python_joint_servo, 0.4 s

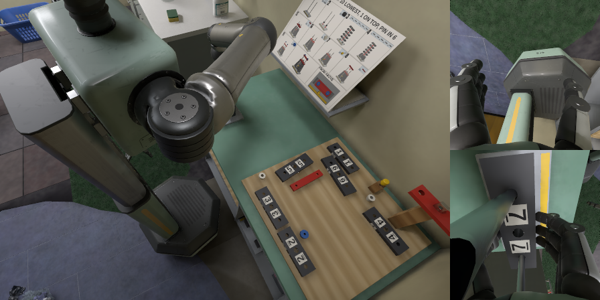R joints 89 -17 -121 70 -61 10 15, 459 124 922, 0 0 -100, -96 27 0, 53, tips 0 -47 145, 23 24 147, 0 23 146, -23 24 147. L joints -1 24 -106 21 0 11 -90, -22 362 471, -17 -12 -98, 96 -25 -13, 126, tips 0 76 145, 23 -74 147, 0 -74 147, -23 -74 147. Torso joints 859. Base. Camera -36 -481 1701, 34 38 -86, 77 -64 2
right.servo_j([1.562, -0.298, -2.112, 1.219, -1.063, 0.176, 0.262])
right.gripper.move(0.053)
right.move_thumb(0.000, -0.047, 0.145)
right.move_index(0.023, 0.024, 0.147)
right.move_middle(0.000, 0.023, 0.146)
right.move_ring(-0.023, 0.024, 0.147)
left.servo_j([-0.020, 0.415, -1.850, 0.373, -0.004, 0.194, -1.568])
left.gripper.move(0.126)
left.move_thumb(0.000, 0.076, 0.145)
left.move_index(0.023, -0.074, 0.147)
left.move_middle(0.000, -0.074, 0.147)
left.move_ring(-0.023, -0.074, 0.147)
torso.move(0.859)
base.move(0.000, 0.000, 0.000)

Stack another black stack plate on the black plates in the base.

right.servo_j([1.563, -0.298, -2.113, 1.221, -1.064, 0.171, 0.265])
right.gripper.move(0.079)
right.move_thumb(0.000, -0.057, 0.145)
right.move_index(0.023, 0.041, 0.147)
right.move_middle(0.000, 0.043, 0.146)
right.move_ring(-0.023, 0.043, 0.147)
left.servo_j([-0.019, 0.417, -1.850, 0.377, -0.004, 0.192, -1.568])
